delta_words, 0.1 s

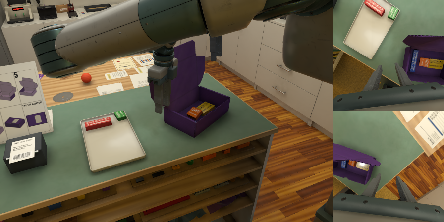R 221 462 1165, 8 99 -7, 52 2 85, 56. L -30 497 790, -6 100 1, 46 2 89, 47. Base. Camera 662, -2 55 84, 100 3 0

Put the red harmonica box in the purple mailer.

R right 0 L left 48 up 31 near 31 ccw 7 tipleft 1
